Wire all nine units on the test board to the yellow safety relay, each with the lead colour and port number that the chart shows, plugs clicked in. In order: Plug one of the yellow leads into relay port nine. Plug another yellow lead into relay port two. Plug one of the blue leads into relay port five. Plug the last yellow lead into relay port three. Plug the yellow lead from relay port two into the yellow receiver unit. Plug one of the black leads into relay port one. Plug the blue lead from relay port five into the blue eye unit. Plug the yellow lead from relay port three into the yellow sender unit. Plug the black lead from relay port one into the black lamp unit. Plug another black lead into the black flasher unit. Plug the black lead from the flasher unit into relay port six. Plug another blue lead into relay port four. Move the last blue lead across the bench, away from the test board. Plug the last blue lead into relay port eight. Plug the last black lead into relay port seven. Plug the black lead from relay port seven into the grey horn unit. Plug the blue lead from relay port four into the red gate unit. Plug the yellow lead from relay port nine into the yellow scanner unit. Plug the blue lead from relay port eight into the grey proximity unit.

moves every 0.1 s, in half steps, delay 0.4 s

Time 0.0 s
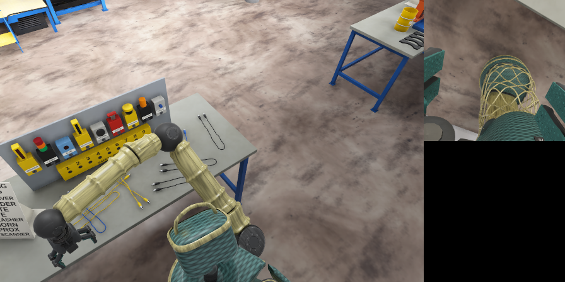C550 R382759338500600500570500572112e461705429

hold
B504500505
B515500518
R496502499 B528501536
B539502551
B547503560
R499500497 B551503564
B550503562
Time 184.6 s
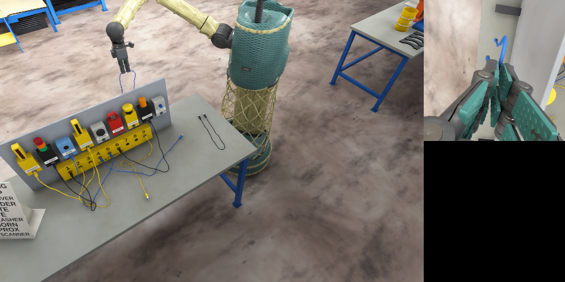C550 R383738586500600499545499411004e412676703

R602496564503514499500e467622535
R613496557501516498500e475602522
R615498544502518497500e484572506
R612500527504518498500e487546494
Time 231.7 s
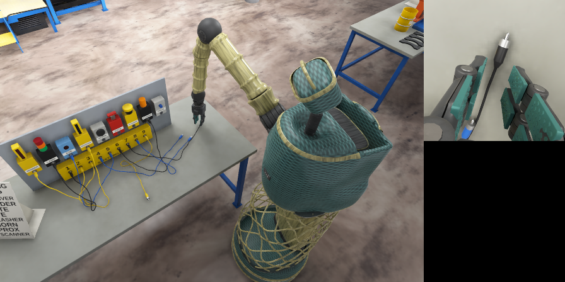C550 R483841583500600500593500462030e501667560

R501510498
hold
hold
hold
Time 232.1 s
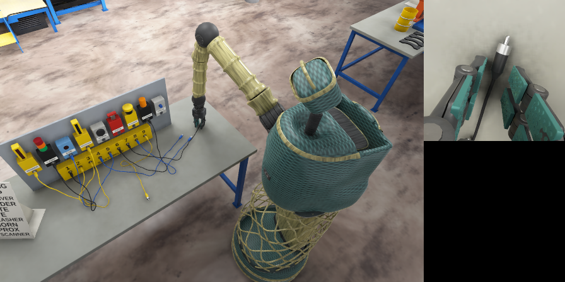C550 R484851584500600499592499461030e498675565

R501500498500500500469
hold
hold
hold
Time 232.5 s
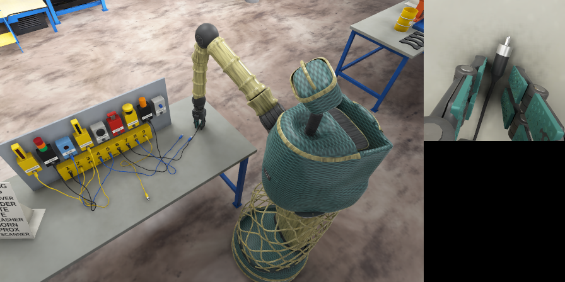C550 R484852584500600500592500460030e497676566

R500498500
R500482500
R501462498
R502430497500496500500
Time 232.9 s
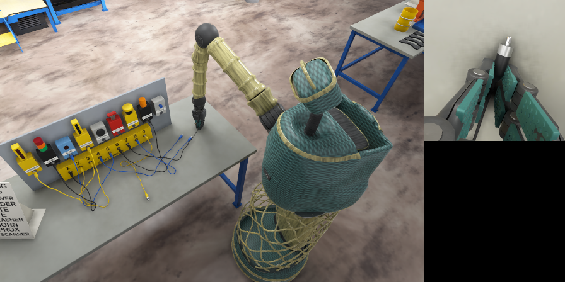C550 R484852584500600500592500460013e497676566

R501402498500494500500
R504384498500490500500e545408441
R503378495501488498500e550406433
R505376489501486498500e550410425
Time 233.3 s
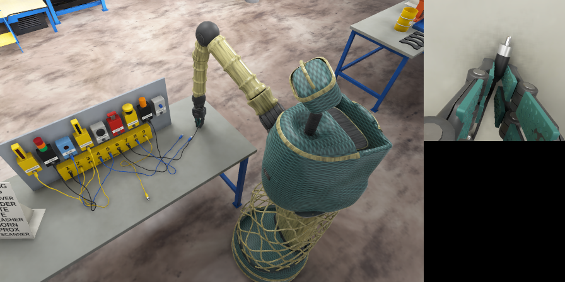C550 R484847584500600500592500461012e499672564

R502380482501486498500e550416418
R486392467501484498500
R469406450501484498500
R449426429499482497500
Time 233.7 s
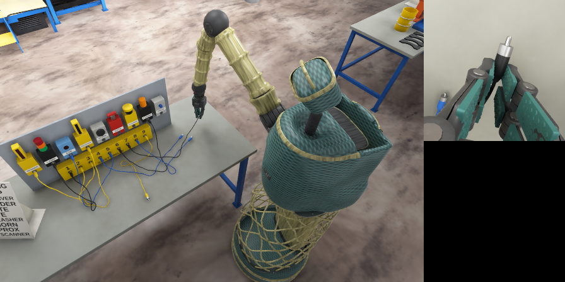C550 R485822583500600500595500468012e508654552

R433448416498482499500
R426474416500482500500
R422490416500482500500
R420498415499480502500
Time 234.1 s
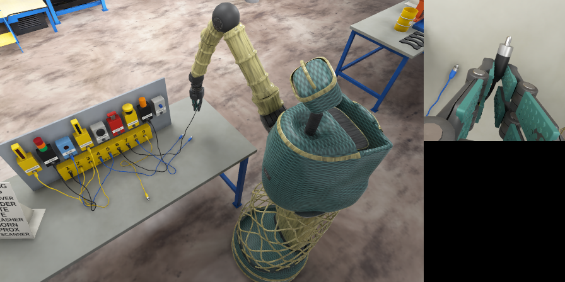C550 R482802577500600501597501478012e518638533

R417500415499480502500
R418500418499480502500
R417500420499480502500
R413500422499480502500
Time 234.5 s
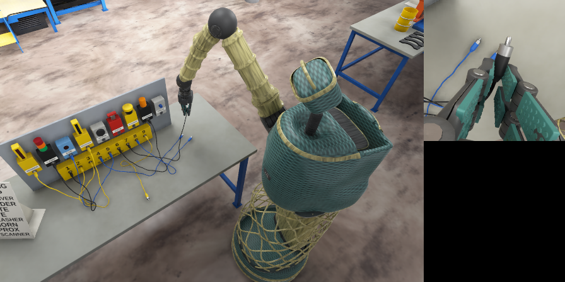C550 R464795557501600502600499493012e514635516

R413500425500480500500e469522464
R412500426500480500500e467524466
R411500428499480502500
R409500431499480502500
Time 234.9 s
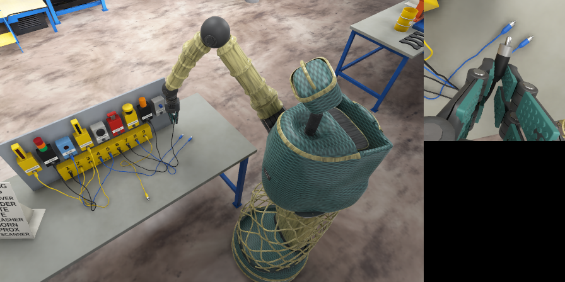C550 R447795540500600502600500508012e507638504

R408498433499480502500
R405498436501480503500
R406500439501482503500
R403500440499482502500
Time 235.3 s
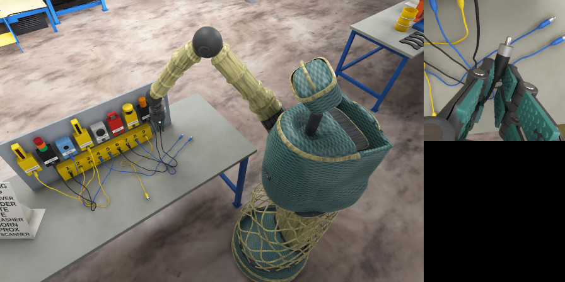C550 R428795524500600502597499523012e499643496

R402500441499482502500
R400500445499482502500
R400502445501484503500
R396504447501484503500
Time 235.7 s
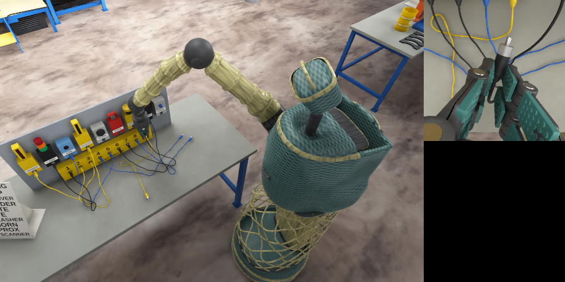C550 R407795511500600502593499536012e491651488

R396510450501484503500
R403528459499486502500
R414546471499488502500
R432550507501490503500
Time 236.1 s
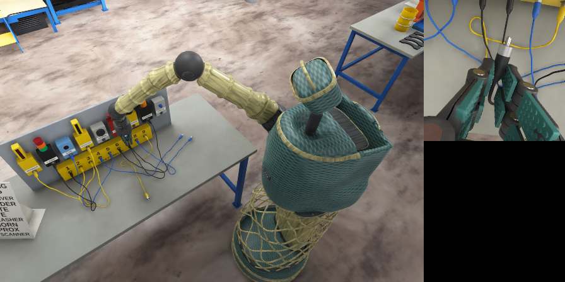C550 R386795499499600502588499548012e481662483

R450544541501492503500
R468524548
R478508536
R490500518
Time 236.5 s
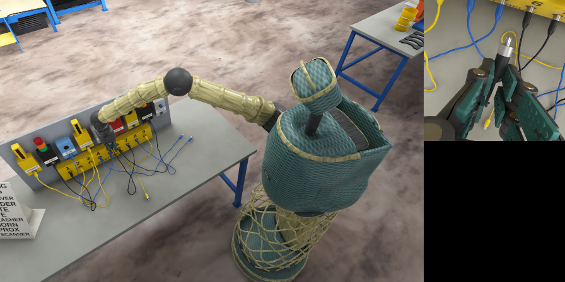C550 R365802491499600503582499557012e470679481

R498498503
hold
hold
hold
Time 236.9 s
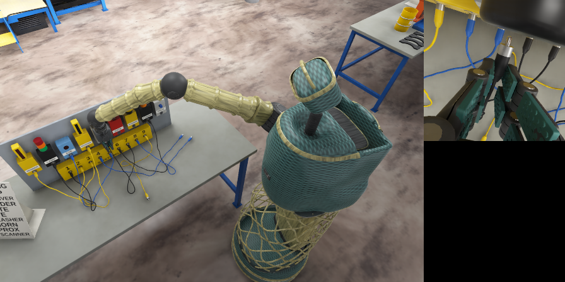C550 R359807500499600502581500559012e464689486

hold
R493500507
R486500514502502501500
R485502519503502502500
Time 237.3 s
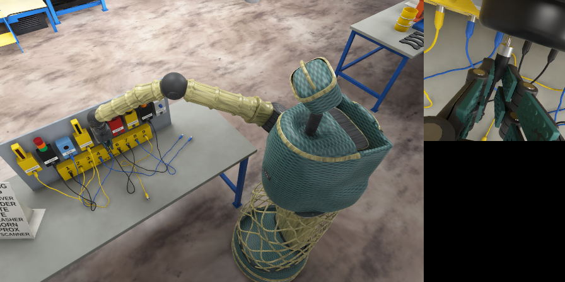C550 R359806500498600503581500559012e464689487

R486500517504500505500
R490496515504500505500
R489494517505500503500
R489494517505500503500
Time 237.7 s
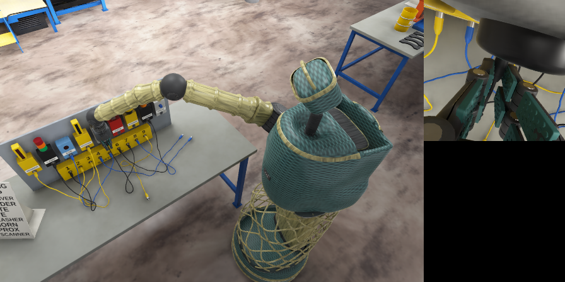C550 R356807502498600503581500558012e463691487

hold
R497496505
R498496503
R499496502
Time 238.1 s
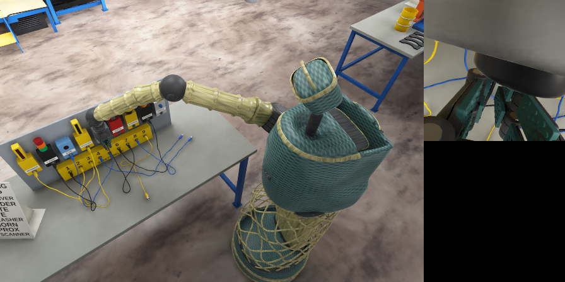C550 R355807504497600505581500558013e462693488

hold
hold
R499496504503500502517
hold
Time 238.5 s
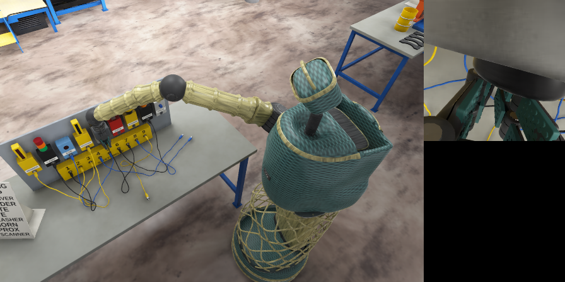C550 R355807504496600506581500558012e462692487

hold
hold
hold
hold
hold
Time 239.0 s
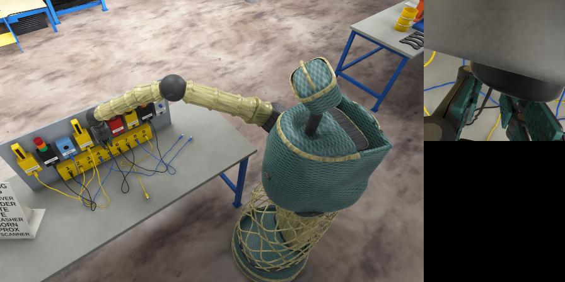C550 R355807504495600507581500558026e463692487

R509488487
R522474474500502500500
R538454472500506500500
R554444484498512499500
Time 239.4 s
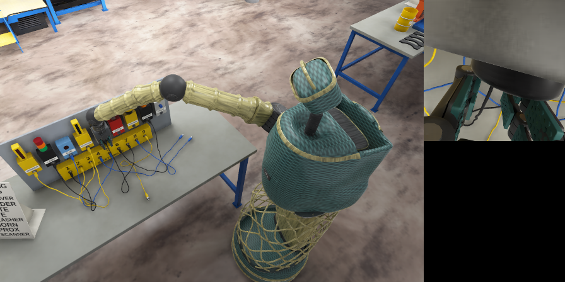C550 R355807504495600507581500558030e463692487

R575456514498516499500
R594480546498520499500
R604494560499524497500
R605498559498526496500
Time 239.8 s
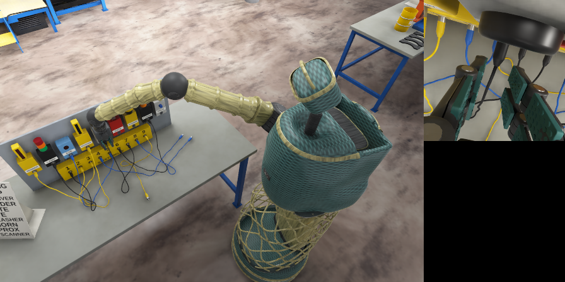C550 R359802500495600507582500557030e466685483

R602496556497528498500
R601496558498528499500
R601496561499528497500
R601498561498530496500
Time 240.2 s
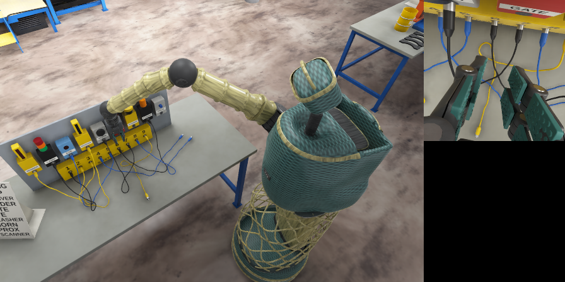C550 R377796508496600507590501544030e476669484

R598498561497530498500
R598498561498532499500
R598498561499532497500
R598498559499530497500e534468532
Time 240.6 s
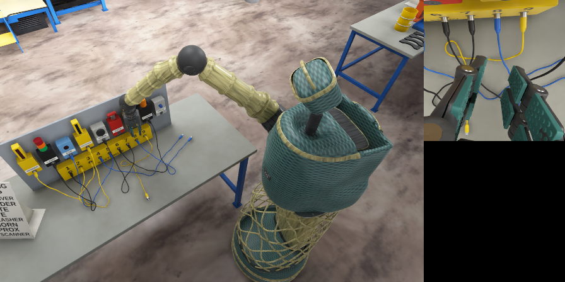C550 R399795520498600505597501525030e485657488

R597502560498530499500e534470540
R597510563498530499500
R596526562498528499500
R586546555498528499500
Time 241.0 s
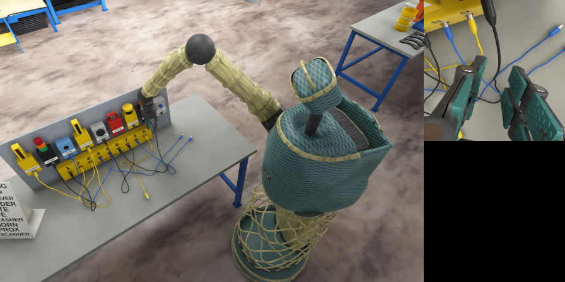C550 R420795533499600504600501502030e493649494

R563576542498528499500
R537602527498526499500
R515618513498522499500
R501622506500520500500
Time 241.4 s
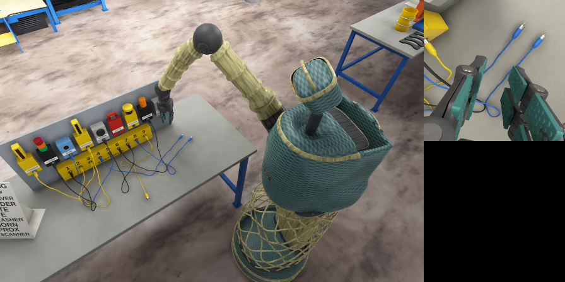C550 R441798546500600502598501480030e500643503

R496608502500516500500
R497588498499512502500
R497560498501508503500
R501538498
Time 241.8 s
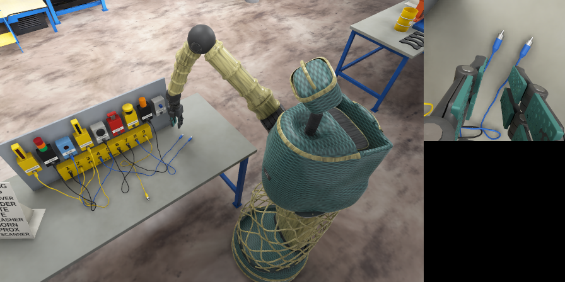C550 R451815553500600501593500463030e491653516

R501518496
R499504497
hold
hold
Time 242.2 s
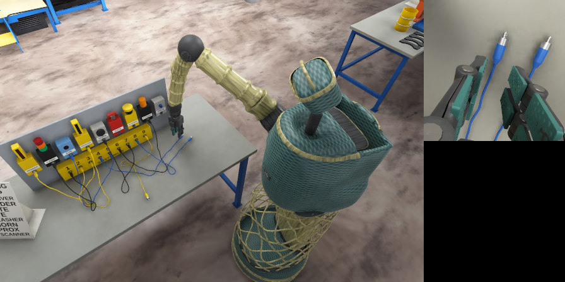C550 R450838553500600500588500453030e480668523

R503514499
R504530501
R503542502
R501546503
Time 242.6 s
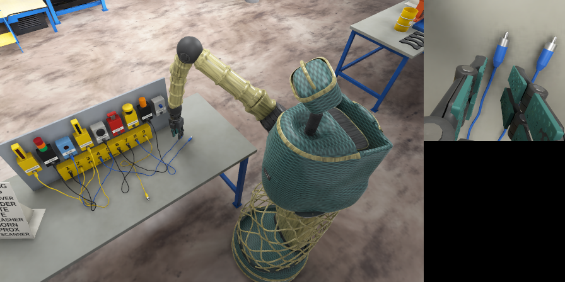C550 R450840553500600500588500453030e479669524

R500538500
R503524499
R501508498499502502500
hold
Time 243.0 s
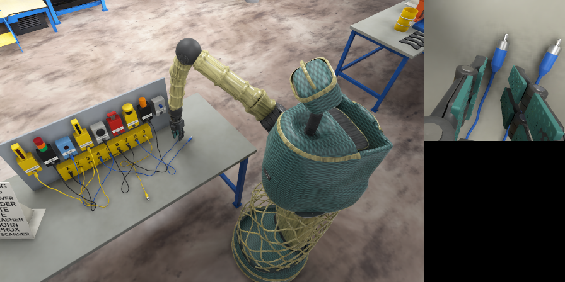C550 R450845553500600500588500453030e477674527

R501502498500500500500
hold
R501502498500500500490
R501502498500500500490
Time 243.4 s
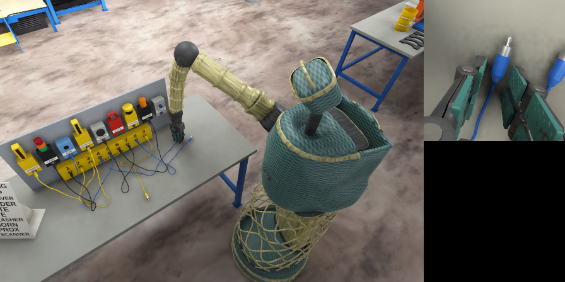C550 R450852553500600500588500452030e475679530

R501502498500500500490
R500502500500500500480
hold
hold
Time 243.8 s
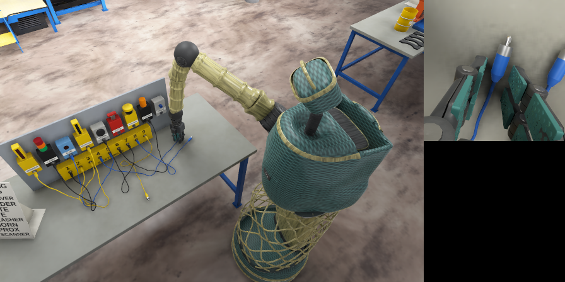C550 R450852553500600500588500452029e475679530

R501498498
R500484500
R501462498
R508430491500494500500
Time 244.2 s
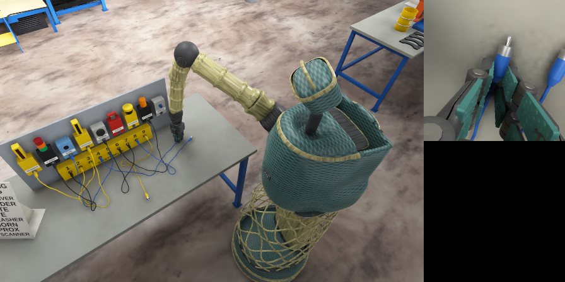C550 R450852553500600500588500452013e475679530

R518404481500488500500
R525394466500482500500
R530396455501478498500e561410442
R518402445501476498500
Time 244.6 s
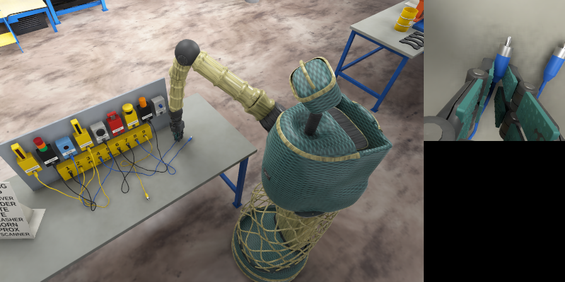C550 R450847553500600500588500453013e477676529

R499410437501476498500
R471430428501474498500
R446450423501472498500
R429470423501470498500
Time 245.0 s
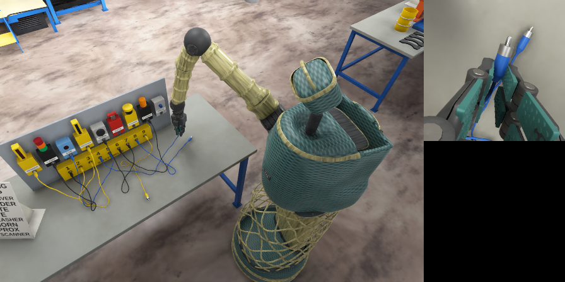C550 R456825546499600500594501465013e488657520

R421484428500470500500
R419490431500468500500
R419492434500468500500
R419494434500470500500
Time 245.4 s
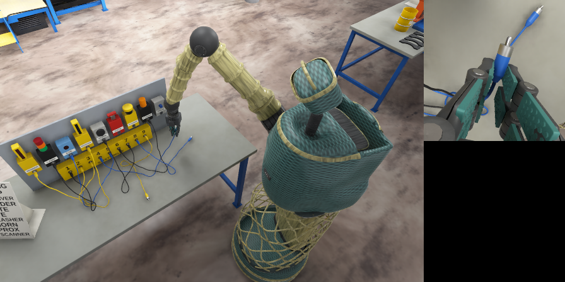C550 R448811530500600501599500484013e495647503

R421494435499470502500
R418492435499470502500
R418492435501470503500
R418494440501470503500
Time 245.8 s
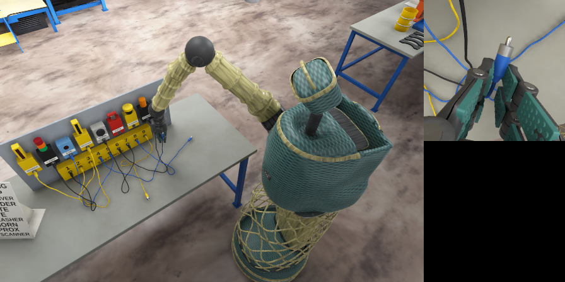C550 R430809516501600502600499508013e492650490

R413494446499472502500e472532491
R404494460499474502500e466540501
R400496481502474501500e462546510
R408498522501476503500e461544536
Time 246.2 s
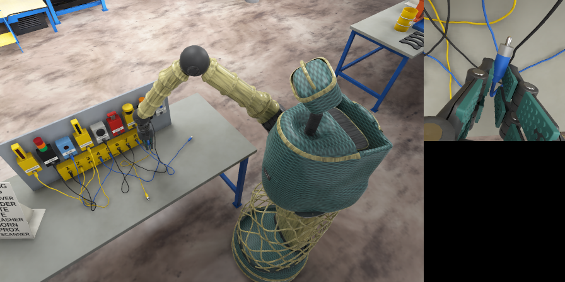C550 R413808502500600502595500530013e487655483

R423498564499480502500
R441498581499482502500
R453500577501486503500
R465500551
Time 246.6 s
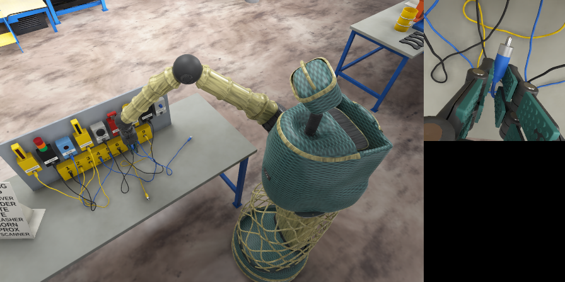C550 R392807495500600503587499549013e479664482

R477496530502498501500
R491496513
R499498504
hold
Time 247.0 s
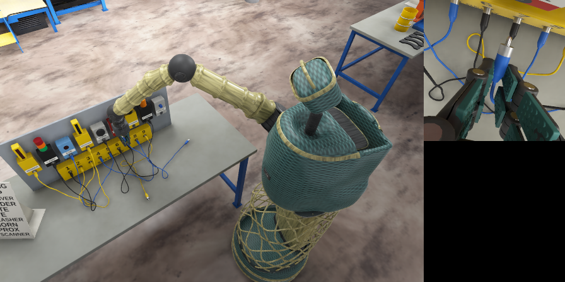C550 R380807511499600502581500558013e473672494

hold
R494500506
R489500512
R487500515501500503500
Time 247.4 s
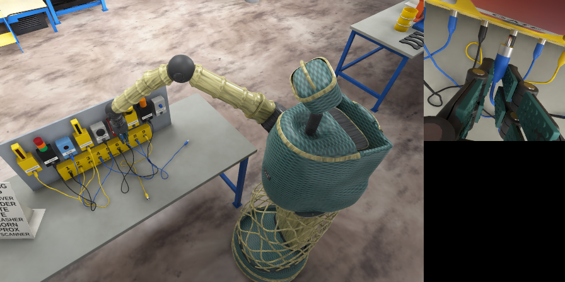C550 R377806514498600503581500559013e472674497

R487498515504500505500
R490496515507500504500
R490494515507500504500
R489494512
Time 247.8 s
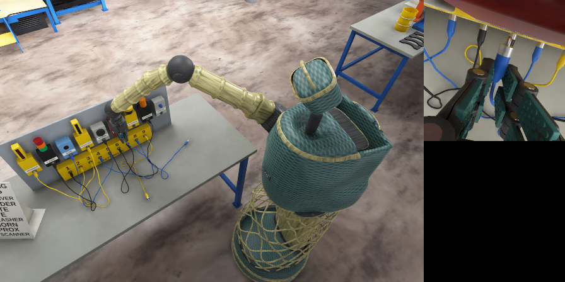C550 R376807516498600503581500559013e471675497

hold
R498496503
R500496500
hold
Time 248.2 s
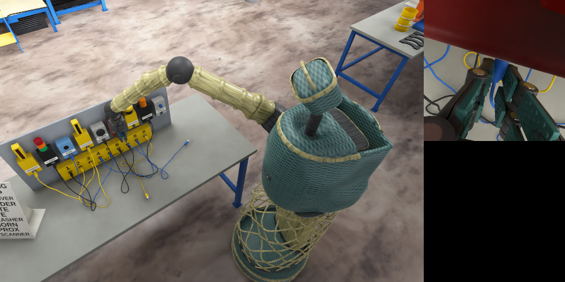C550 R374807518497600505581500559013e470676497

hold
R502496501502500501517
hold
hold
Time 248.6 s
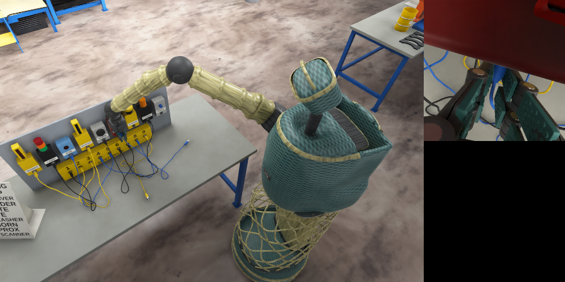C550 R374807518496600505581500559013e470676497

hold
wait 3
R500498500502500501500
R500498500
hold
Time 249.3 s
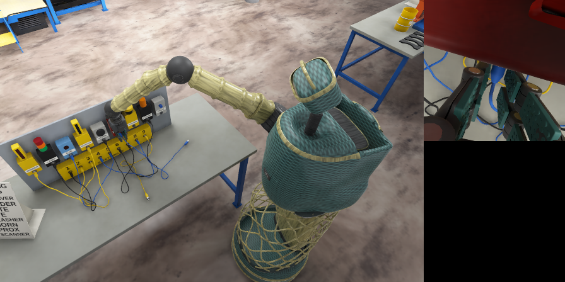C550 R374807518496600506581500559029e471676497

hold
R509490487
R521480473500498500500
R537472455500482500500
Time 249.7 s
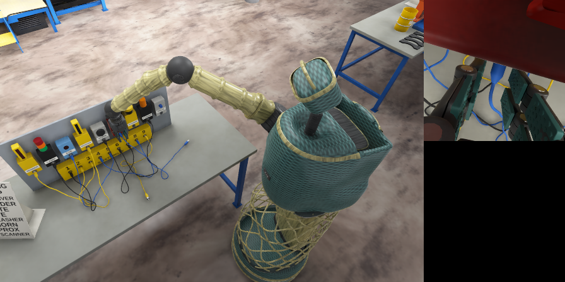C550 R374806518495600506581500559030e471676496

R553472446500466500500
R557480444498452499500
R557492447499442497500
R554500452499438497500
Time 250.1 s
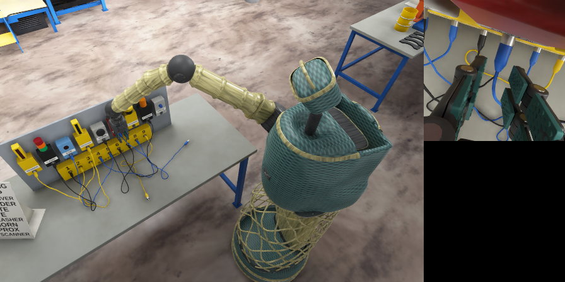C550 R377804515495600506579500561030e472673494

R552502455499438497500
R548502458498436496500
R544502460498434496500
R540510462499434497500
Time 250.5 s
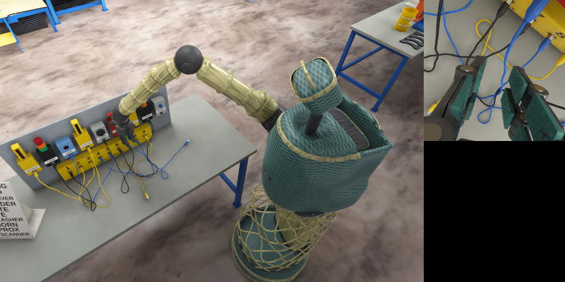C550 R387801504494600504556500583030e480663495

R533514462499434497500
R528518461499434497500e499510545
R525520464499432497500
R522524467501432498500
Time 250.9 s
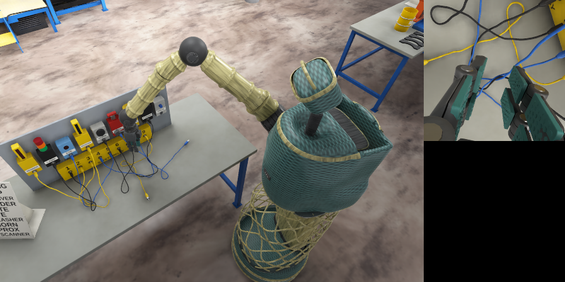C550 R399802494494600500505500600030e484658502

R519528465501434498500
R514530461501434498500
R510530461499432497500
R507532461501432498500
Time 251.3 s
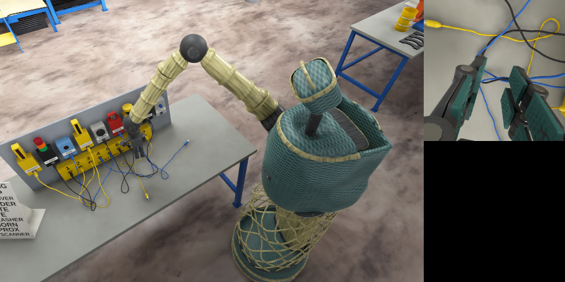C550 R404805487496600498462500592030e485659510

R505536460500434500500
R506538456500434500500
R506538451501436498500
R507540447503436499500
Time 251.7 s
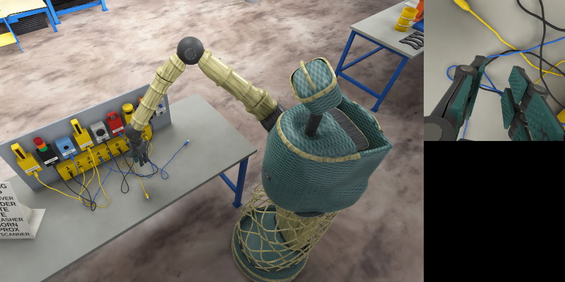C550 R407812478499600498418500557030e481665515

R508544445502436501500
R509548441500440500500e468546486
R509550441500444500500e468550483
R505552453499452502500
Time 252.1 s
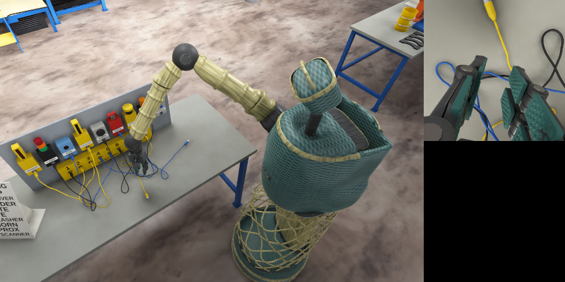C550 R408821468500600499401501511030e475673516

R505552465499462502500
R503544481500478500500
R500532493
R499516497
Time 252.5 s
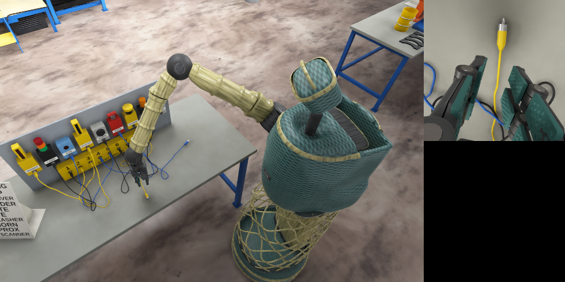C550 R410831456501600500406501467030e468683512

R502504501499500502500
R502498501
hold
R501502498
